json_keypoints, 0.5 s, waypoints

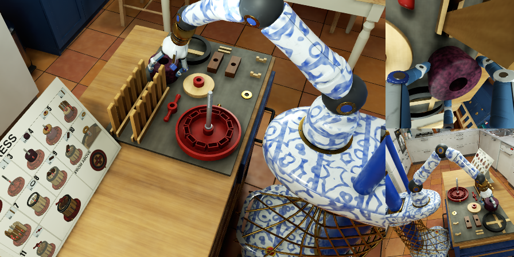R 633 -126 70, 37 -8 -93, 91 -20 38, 103, tips 0 -49 148, 59 29 147, -57 27 147. Base. Camera 205 748 938, 22 -58 -79, -94 -35 0
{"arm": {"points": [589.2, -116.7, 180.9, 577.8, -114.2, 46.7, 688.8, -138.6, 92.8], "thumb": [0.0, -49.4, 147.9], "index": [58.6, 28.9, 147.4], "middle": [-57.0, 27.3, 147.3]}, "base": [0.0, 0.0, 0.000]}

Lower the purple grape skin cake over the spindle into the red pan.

{"arm": {"points": [588.6, -116.6, 203.9, 584.6, -115.1, 72.4, 682.1, -136.6, 113.4], "thumb": [0.0, -37.5, 146.6], "index": [19.6, 14.7, 144.5], "middle": [-18.1, 12.2, 143.3]}, "base": [0.1, 0.0, 0.000]}
